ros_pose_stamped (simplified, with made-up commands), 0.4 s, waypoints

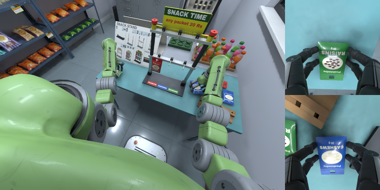R 649 -193 32, 1 0 -100, -38 92 0, 70, tips 19 -45 147, 18 41 146, -18 41 146, -18 -45 146. L 562 475 17, 0 0 -100, -100 0 0, 70, tips 18 45 147, 18 -41 146, -18 -42 146, -18 44 147. Base. Camera 97 28 642, 47 21 -86, 40 -92 0
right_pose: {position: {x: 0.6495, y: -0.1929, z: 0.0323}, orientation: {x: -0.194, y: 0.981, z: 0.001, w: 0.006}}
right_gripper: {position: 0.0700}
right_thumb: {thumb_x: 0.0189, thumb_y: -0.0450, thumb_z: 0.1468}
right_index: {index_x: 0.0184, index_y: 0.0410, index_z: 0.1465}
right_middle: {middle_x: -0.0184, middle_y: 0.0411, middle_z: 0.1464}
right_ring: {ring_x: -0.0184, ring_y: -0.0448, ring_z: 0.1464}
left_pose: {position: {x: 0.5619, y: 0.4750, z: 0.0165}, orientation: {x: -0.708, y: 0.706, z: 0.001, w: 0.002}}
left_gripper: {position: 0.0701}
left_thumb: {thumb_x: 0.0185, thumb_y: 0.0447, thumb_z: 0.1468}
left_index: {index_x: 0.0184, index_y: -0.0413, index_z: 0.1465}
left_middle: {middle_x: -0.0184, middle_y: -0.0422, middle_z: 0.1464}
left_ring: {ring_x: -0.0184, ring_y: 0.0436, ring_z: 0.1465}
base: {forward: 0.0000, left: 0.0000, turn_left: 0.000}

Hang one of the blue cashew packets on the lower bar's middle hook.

right_pose: {position: {x: 0.6205, y: -0.1871, z: 0.0660}, orientation: {x: -0.169, y: 0.982, z: 0.008, w: 0.078}}
right_gripper: {position: 0.0552}
right_thumb: {thumb_x: 0.0189, thumb_y: -0.0406, thumb_z: 0.1459}
right_index: {index_x: 0.0184, index_y: 0.0330, index_z: 0.1456}
right_middle: {middle_x: -0.0184, middle_y: 0.0331, middle_z: 0.1455}
right_ring: {ring_x: -0.0184, ring_y: -0.0361, ring_z: 0.1461}
left_pose: {position: {x: 0.5616, y: 0.4751, z: 0.0167}, orientation: {x: -0.708, y: 0.706, z: 0.000, w: 0.002}}
left_gripper: {position: 0.0557}
left_thumb: {thumb_x: 0.0185, thumb_y: 0.0400, thumb_z: 0.1467}
left_index: {index_x: 0.0184, index_y: -0.0324, index_z: 0.1457}
left_middle: {middle_x: -0.0184, middle_y: -0.0335, middle_z: 0.1459}
left_ring: {ring_x: -0.0184, ring_y: 0.0341, ring_z: 0.1458}
base: {forward: -0.0001, left: 0.0002, turn_left: 0.000}
